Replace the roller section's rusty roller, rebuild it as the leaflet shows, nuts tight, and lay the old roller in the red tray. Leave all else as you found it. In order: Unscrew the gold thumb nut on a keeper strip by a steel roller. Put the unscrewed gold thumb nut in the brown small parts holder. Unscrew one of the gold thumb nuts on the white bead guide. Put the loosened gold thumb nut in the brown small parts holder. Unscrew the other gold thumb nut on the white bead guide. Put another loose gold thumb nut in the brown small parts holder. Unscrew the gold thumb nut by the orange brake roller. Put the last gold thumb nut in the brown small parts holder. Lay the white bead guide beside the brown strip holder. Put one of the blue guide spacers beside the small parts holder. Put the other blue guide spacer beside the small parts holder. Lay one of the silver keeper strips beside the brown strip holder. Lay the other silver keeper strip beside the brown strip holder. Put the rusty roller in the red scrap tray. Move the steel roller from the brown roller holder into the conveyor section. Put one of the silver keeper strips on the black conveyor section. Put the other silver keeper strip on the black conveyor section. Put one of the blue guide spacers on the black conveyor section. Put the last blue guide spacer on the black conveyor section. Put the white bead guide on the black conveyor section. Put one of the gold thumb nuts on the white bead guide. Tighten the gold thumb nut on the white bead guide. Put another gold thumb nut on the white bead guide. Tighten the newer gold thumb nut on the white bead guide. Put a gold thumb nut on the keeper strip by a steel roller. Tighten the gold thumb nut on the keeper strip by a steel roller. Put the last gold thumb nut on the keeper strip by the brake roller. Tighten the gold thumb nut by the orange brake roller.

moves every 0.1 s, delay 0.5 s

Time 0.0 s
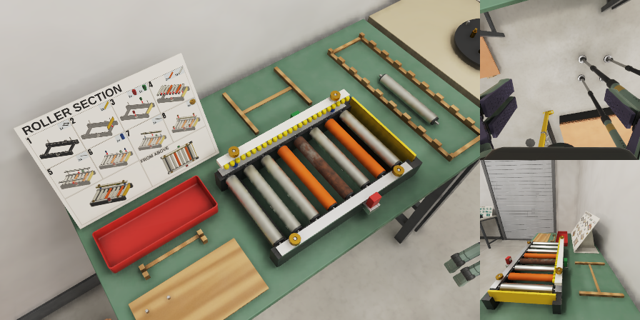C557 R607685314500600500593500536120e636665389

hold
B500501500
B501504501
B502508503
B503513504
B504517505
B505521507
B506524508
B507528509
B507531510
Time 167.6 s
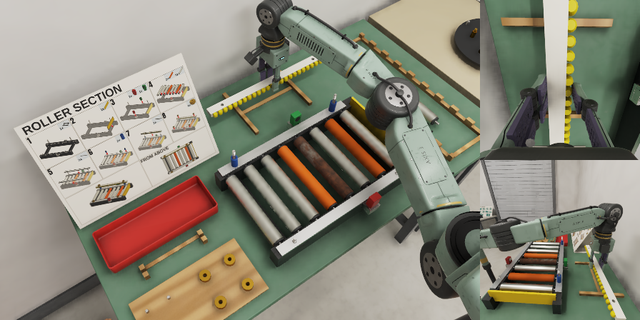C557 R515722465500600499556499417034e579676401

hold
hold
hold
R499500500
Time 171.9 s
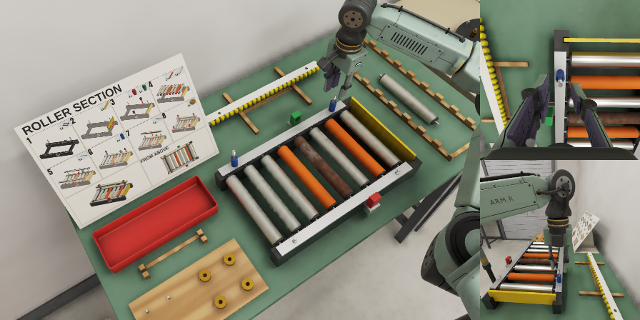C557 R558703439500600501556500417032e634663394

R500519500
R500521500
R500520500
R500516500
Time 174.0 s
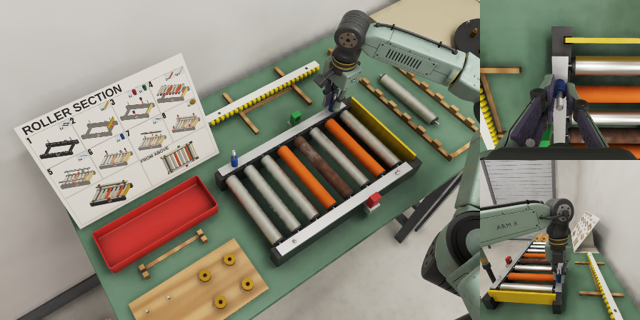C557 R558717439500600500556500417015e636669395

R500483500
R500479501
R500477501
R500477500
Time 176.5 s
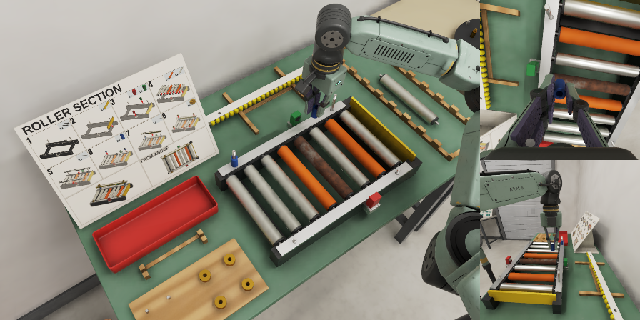C557 R540696414501600501570500428015e625657394

R468503464499493500500
R467504464500492500500
R467504465500492500500
R467504466500493501500
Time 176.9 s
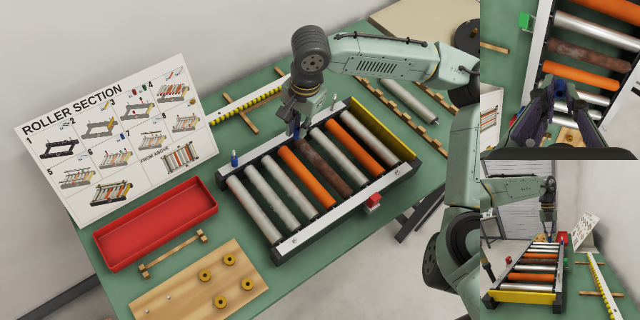C557 R527695398500600501578500437015e615654395

R467504466499493501500e464497494
R467504465499492501500
R467504464500492501500
R467505464500493500500
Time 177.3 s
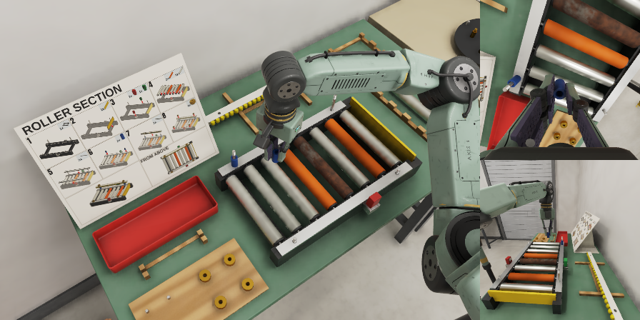C557 R513697381501600501585500447015e599656397

R467505465500493501500e458507489
R467506465500492501500e457514489
R468506465500492501500
R468505465500493500500
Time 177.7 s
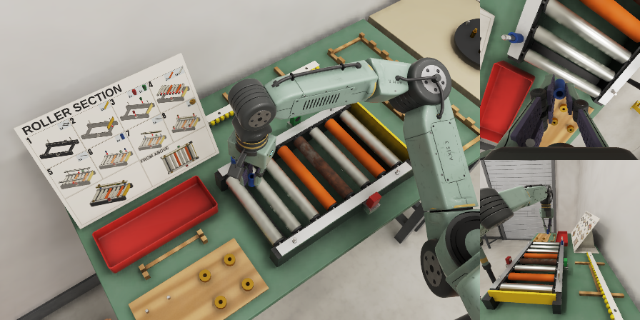C557 R499698366501600500590499457015e583655395

R467504465500493501500
R467505464500493501500
R467505466500493501500e467502472
R467506466500492501500
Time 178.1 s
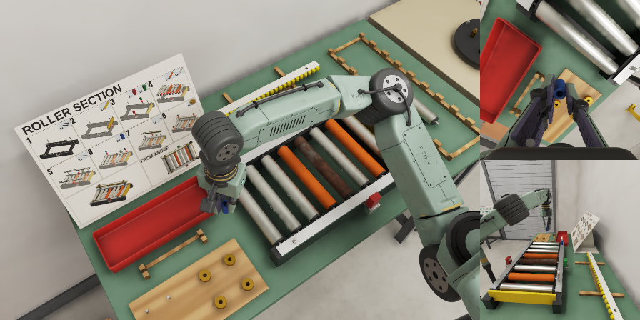C557 R484701350501600500595500468015e563658389

R467507466500492501500
R468511466500491501500
R469514468500491501500e473509467
R469518469500490501500
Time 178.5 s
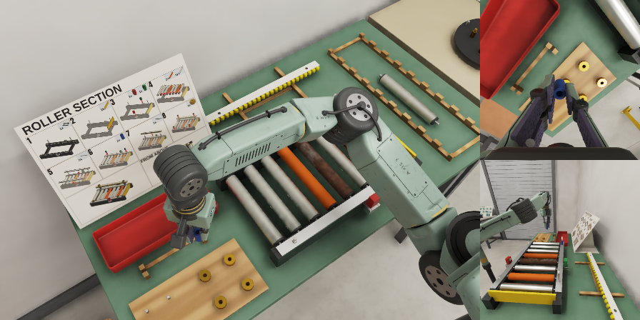C557 R470703335501600500598499478015e546661379

R471522471500490501500
R477531478500492501500
R483537484500494501500e488518486
R491532492
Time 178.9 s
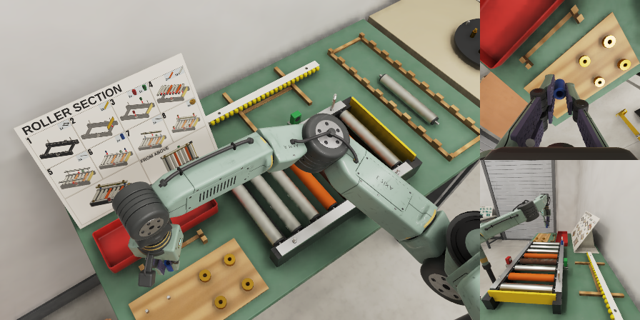C557 R456706319501600500600499490015e531664364

R498524498
R501514501
hold
hold
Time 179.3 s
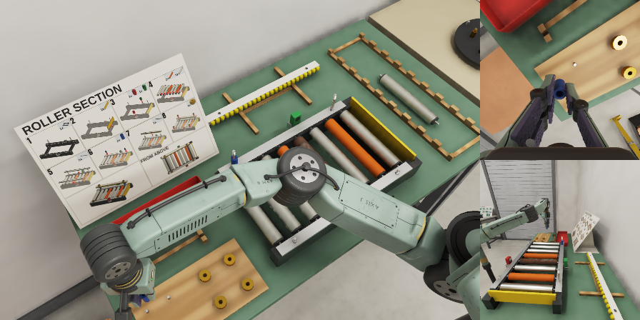C557 R443717306501600501600499504015e521671349

R500501500
R500503500
R501505500
R501506501
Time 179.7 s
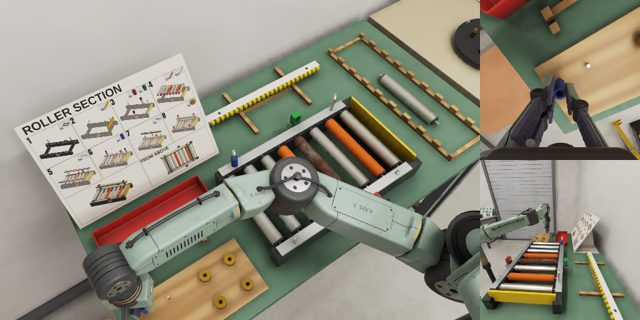C557 R441727304500600501600500507015e519675349

R501506501
R500506500
R500505500
R500505500
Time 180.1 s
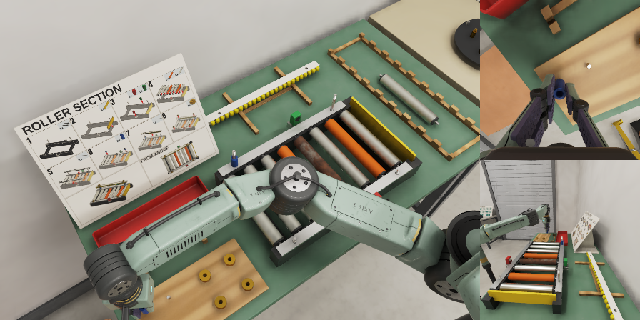C557 R441728304500600501600500507015e519676349

hold
hold
hold
R500500500500500500517
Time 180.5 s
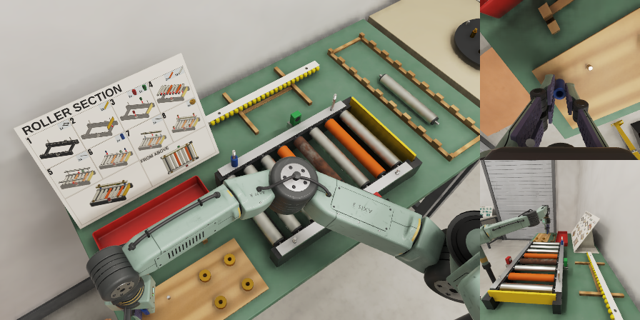C557 R442731304500600501600500507015e519677350

hold
hold
hold
hold
hold
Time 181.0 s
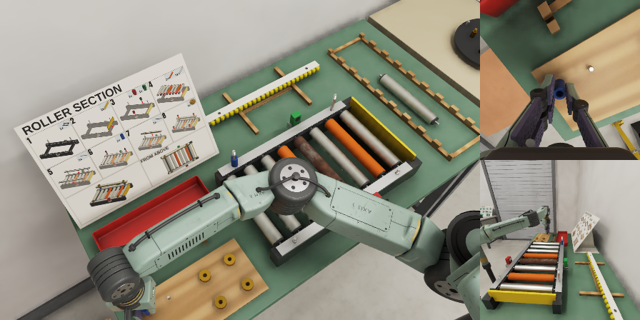C557 R442732304500600501600500507015e519678350

R500494500
R500483500e502490497
R501471501
R502461503
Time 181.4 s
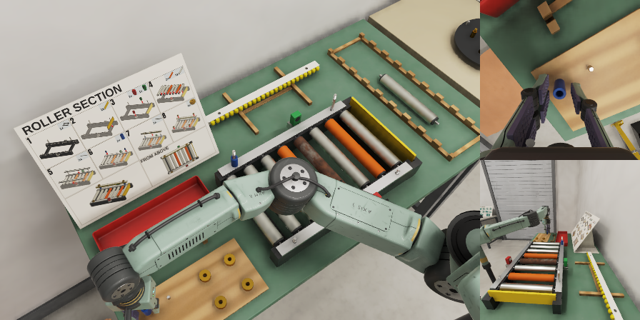C557 R442732304500600501600500507032e519678350

R506461510500502500500e507480503
R514467522500504500500
R519477533500505500500
R521483538500505499500e522489532
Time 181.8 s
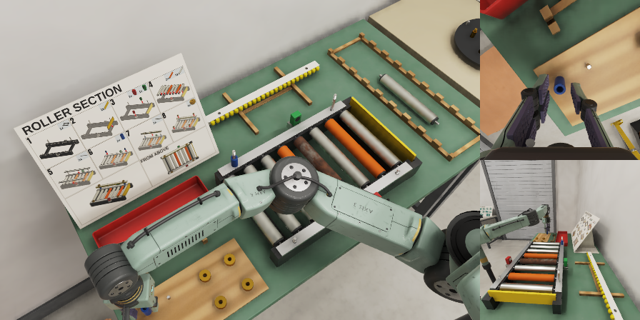C557 R442727305500600501600500507032e519676350

R522486539500506499500
R522487539500506499500
R523487539500506499500e526491528
R523486538500506500500
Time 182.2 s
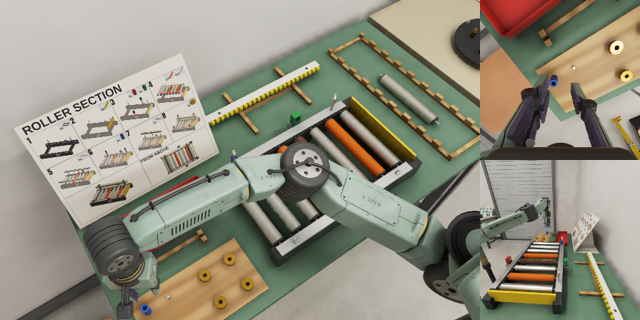C557 R446711311499600501600501503032e523668352

R524485540500507500500
R523487540500507499500e528493522
R523489541500507499500
R523491541500507499500
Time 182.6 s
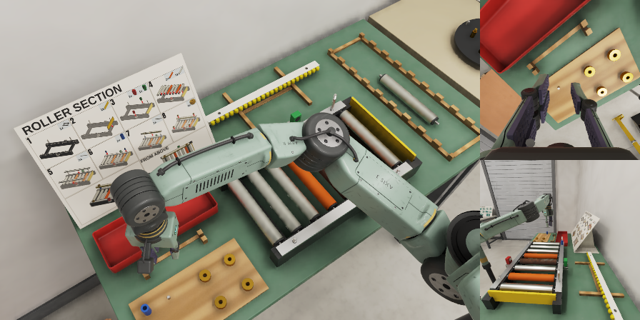C557 R456705329500600501600500494032e533664367

R522493541500507499500
R522496542500507499500e528497516
R522498542500507500500
R521499541500507500500
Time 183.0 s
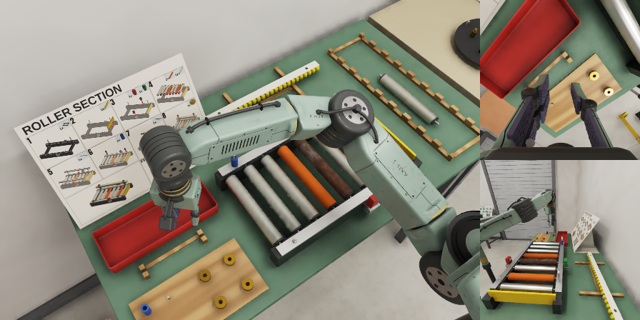C557 R466699346500600500599501484032e545660378

R520500540500508499500
R520501541500508499500e524500510
R521502542500508500500
R521506540500507500500
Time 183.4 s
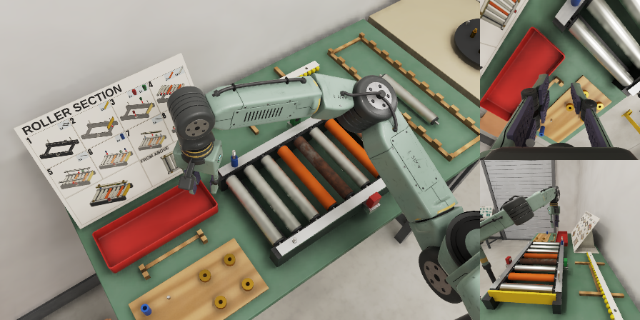C557 R476696365500600500596500473032e558659387

R515512529501505500500
R507518514
R501516504
R499508500
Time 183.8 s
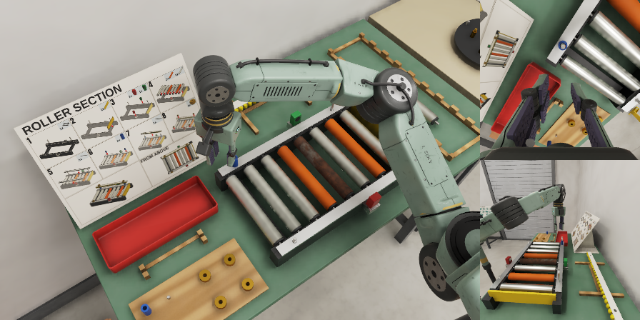C557 R485696383500600500592500462032e570660393

hold
hold
hold
R500505500
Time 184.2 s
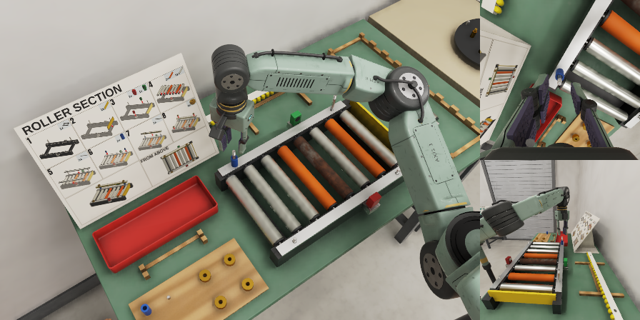C557 R490702393500600500590500456032e577663397

R500510500e501501501
R500516500
R500519500
R501521500
R501519500
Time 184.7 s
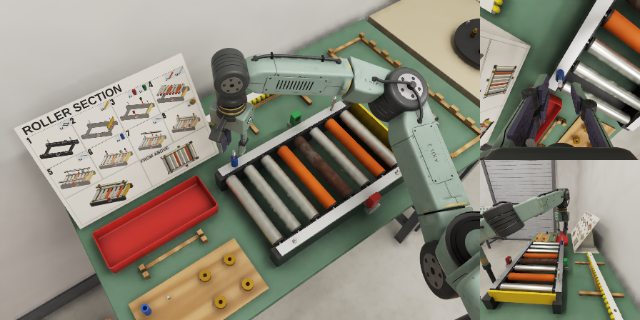C557 R490703393500600501590500456032e577664397

R500516500
R500511500
hold
hold
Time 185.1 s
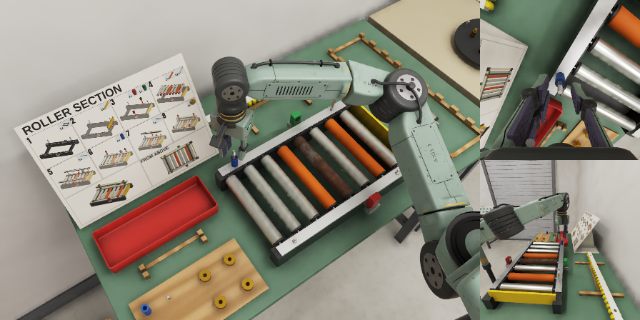C557 R490709393500600501590500456032e578666398

hold
R500500500500500500475
hold
hold
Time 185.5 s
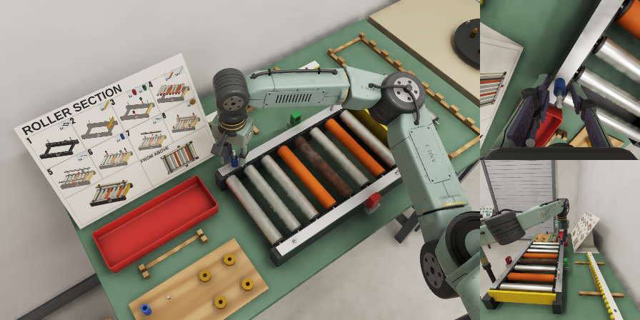C557 R490716393500600501590500456032e579670400

hold
hold
hold
hold
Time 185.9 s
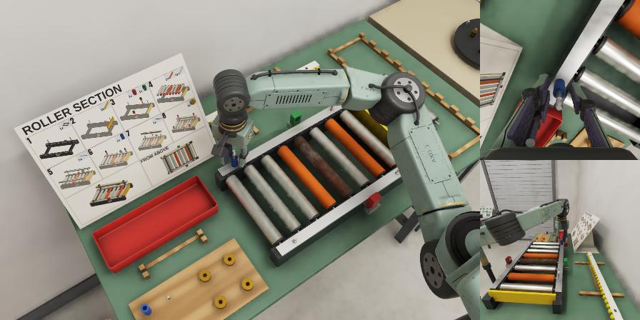C557 R490717393500600501590500456028e579670400

hold
hold
hold
R500495500
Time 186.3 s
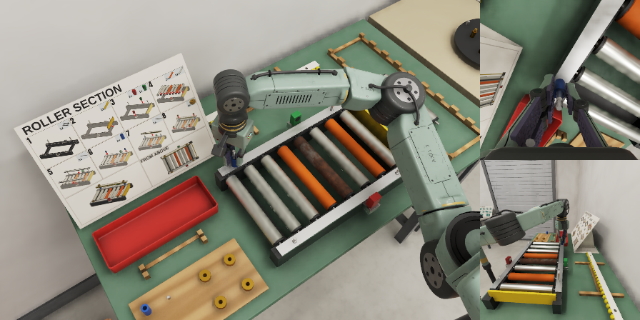C557 R490717393500600501590500456016e579670400

R500488500
R500483500e498489496
R500480500
R500477500
R500477500
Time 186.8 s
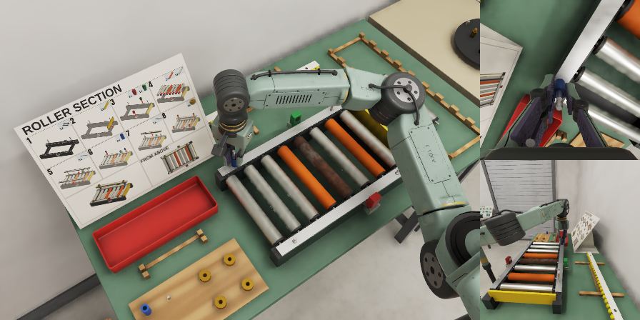C557 R490717393500600501590500456015e579670400

R500477500
R500479500
R500484500
R500489500e499492496
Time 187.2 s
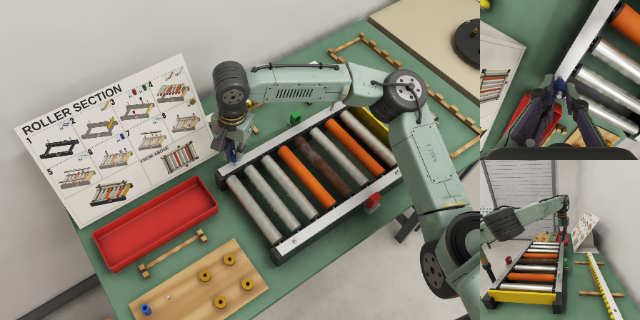C557 R490710393500600501590500456015e579666399

R500494500
hold
hold
R496501490500499500500
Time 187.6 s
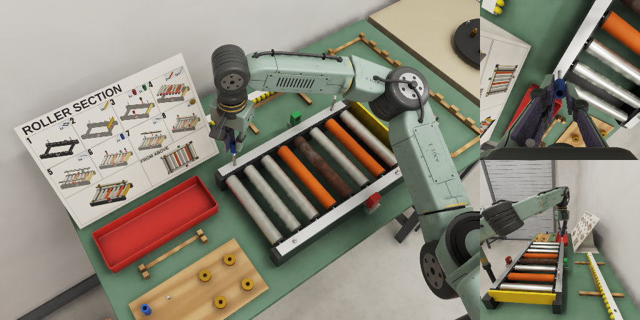C557 R490700393500600501590500456015e577662397

R490501479500497500500
R484502468500494500500
R481502461500493500500e478498492
R479502457500493500500
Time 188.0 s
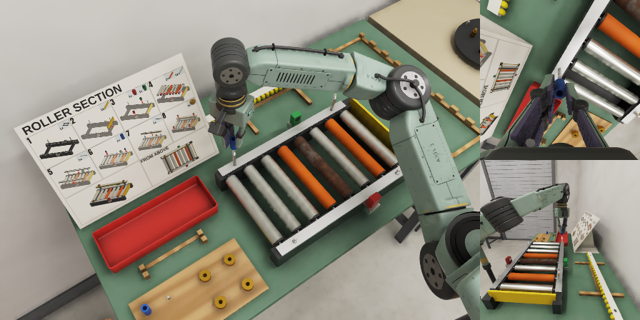C557 R490697393500600501590500456015e577660396

R480502458499493500500
R480502457499492500500e475498487
R480502457500492500500
R480502458500493500500
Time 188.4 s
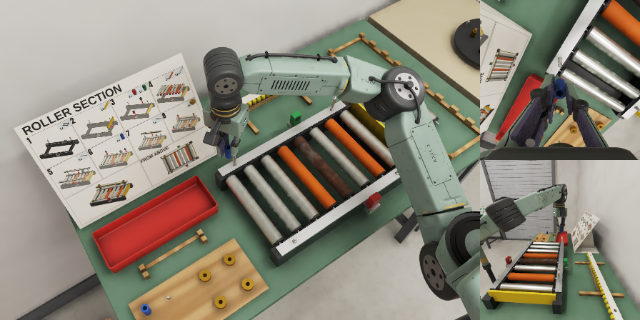C557 R486697385500600501592500461015e573661394

R479502458499493500500
R479503457499492501500e473500480
R480505458500493501500
R481508459500493501500
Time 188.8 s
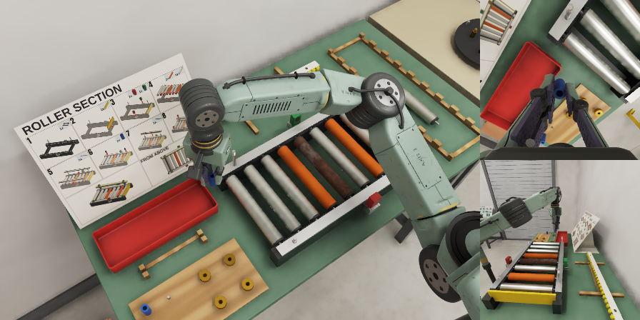C557 R477698366500600500596500471015e561660389

R481513460500492500500
R482518460500492500500e475507479
R484520462500492501500
R485524462500492501500
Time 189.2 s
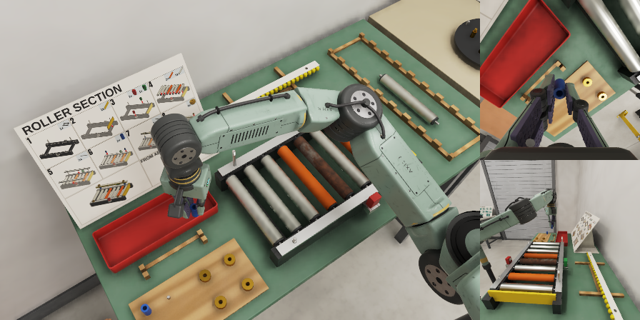C557 R468699347501600500598499483015e549660381

R485527465500492501500
R488533472499494500500
R493535482499496500500e490515494
R497532492
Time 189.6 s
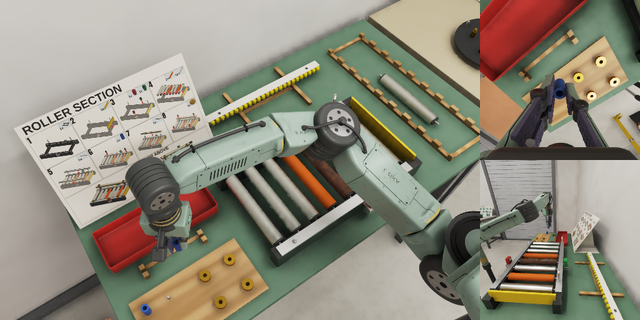C557 R460705329501600501600499494015e537662371

R499523498
R500512500
R500504500
hold
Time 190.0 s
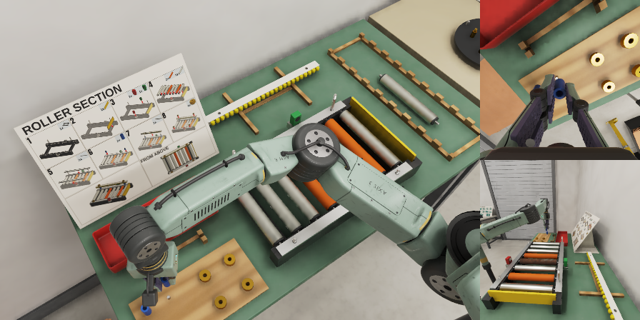C557 R454717314501600501600499505015e528669363

hold
R500501500
R499503500
R499505500
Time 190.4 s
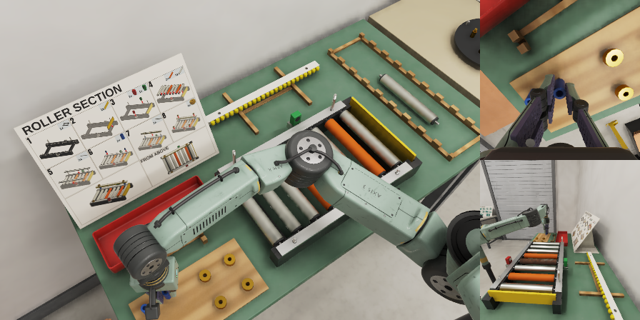C557 R453727312501600500600499507015e527674363

R499506500
R500506500
R500506500
R500505500
R500504500
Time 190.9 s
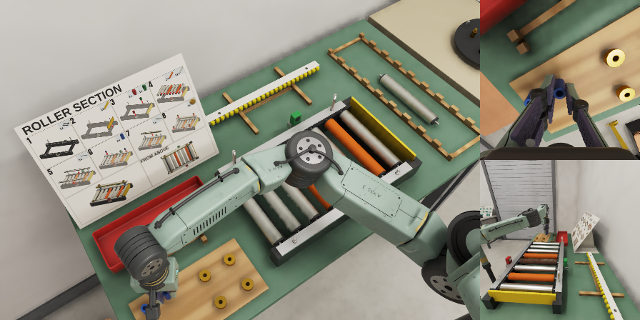C557 R453728312500600500600500507015e527674363

hold
hold
hold
R500500500500500500517
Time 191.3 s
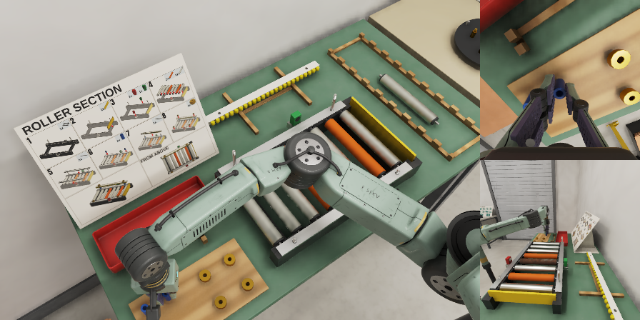C557 R453731312500600500600500507015e527675364

hold
hold
hold
hold
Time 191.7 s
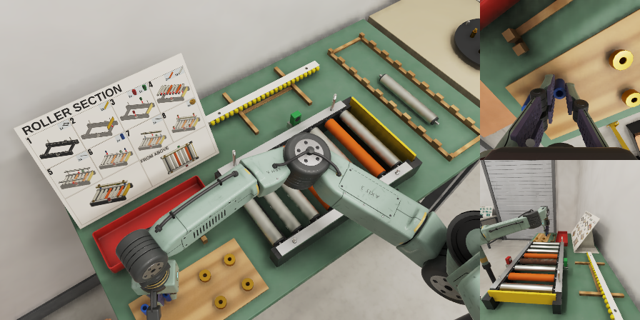C557 R453732312500600500600500507015e526676364

hold
R500494500
R500483500
R501471501e503483496
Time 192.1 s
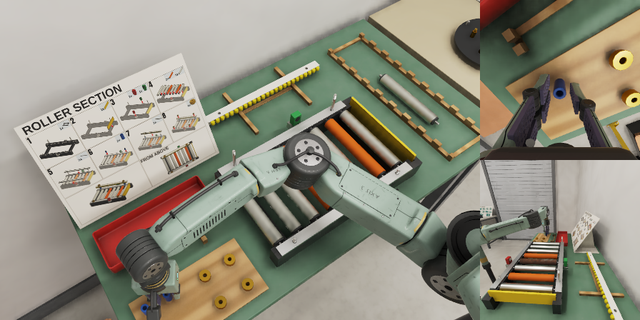C557 R453732312500600500600500507032e526676364

R502460503500501500500
R509460511500503500500
R519470522500506500500
R526481531500509500500e527486527
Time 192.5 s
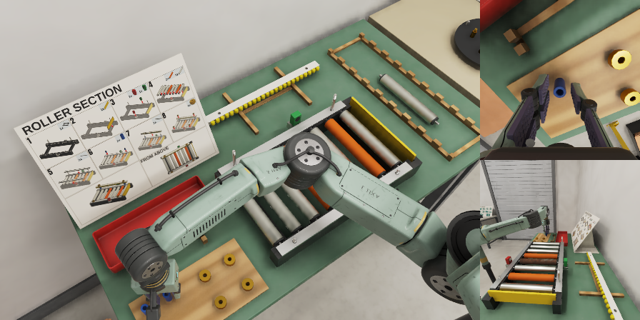C557 R453730312500600500600500507032e527676364

R529486535500510500500
R531489536500511499500
R531491536500511499500
R531491536500510499500e535491526
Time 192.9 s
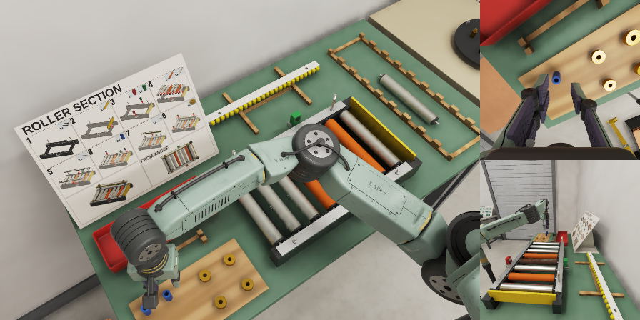C557 R456714315500600500600500504032e529668364

R530491535500510499500
R531490536500510499500
R531491536500510499500
R530491536500511499500e538494516
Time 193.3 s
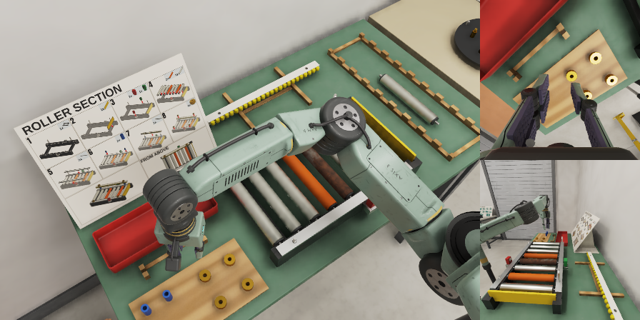C557 R468708331500600500599500488032e542663376

R529491536500511499500
R529492538500511500500
R528494540500511500500
R526497539500510499500e534499509
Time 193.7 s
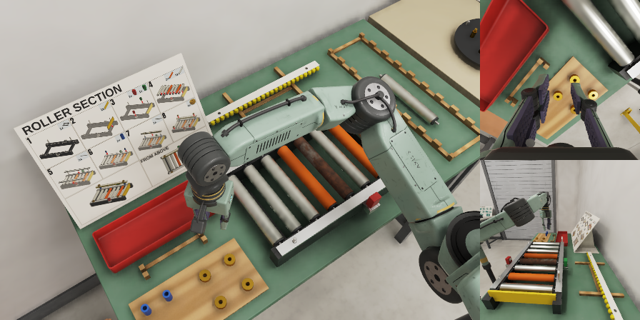C557 R482704346500600500596500474032e558660387

R525498540500511499500
R524499541501512499500
R523500541501511499500
R522500542500511500500
